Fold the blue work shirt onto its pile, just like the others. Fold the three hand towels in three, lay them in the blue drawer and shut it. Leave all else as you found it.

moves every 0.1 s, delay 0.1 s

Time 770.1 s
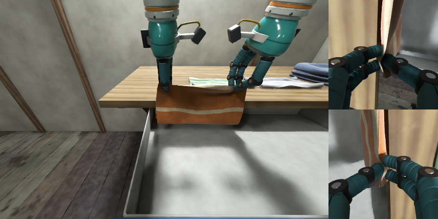C530 R551523324495595531501469595000t500493644i512507645m488509646e620471271 L501524324505595531500531405000t500506643i512491646m488490646e423474298 E500530

R501511495501500500500 L500509495
R500517492502499500500 L500514492501500499500
R500519490 L500516490502500499500
R501519488 L500518487
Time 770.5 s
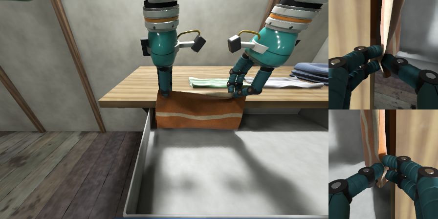C530 R551528321495594533500467595000t500493644i512507645m488509646e621473270 L501528322506595532500532405000t500506643i512491646m488490646e423476298 E500530

R501519487 L501518486
R501518485 L500517486
R501518484 L499517484
R501518484499500500500e502505495 L499517484499500500500
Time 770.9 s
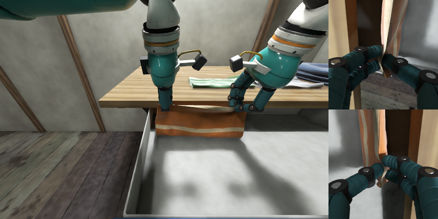C530 R551536316495594533500467595000t500493644i512507645m488509646e622476267 L501535316506594533500533405000t500506643i512491646m488490646e423481297 E500530

R500518484e502505496 L500518483498500500500
R501517484498500499500e501507496 L501517484498500500500
R501517484498500500500e501508495 L501517484498500500500
R500516484498500500500 L500516484497500500500
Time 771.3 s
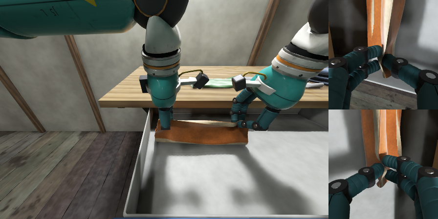C530 R551544308495595531500469595000t500493644i512507645m488509646e623479265 L501543308506595530500530405000t500506643i512491646m488490646e423486296 E500530

R500516483497500500500 L499517483497500500500
R500515483496500500500 L500515483497500500500
R500516483496500500500 L500515482496500500500
R501515482496500500500 L500515482496500500500
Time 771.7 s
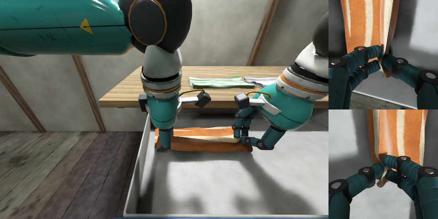C530 R551551300495596526500474597000t500493644i512507645m488509646e624483263 L501550301506596526500526403000t500506643i512491646m488490646e423491294 E500530

R500513482496500500500 L500514483496500500500
R500510486496500500500 L500510486496500500500
R500507490497500500500i500491497 L499506490496500500500
R500504495498500500500 L500503495
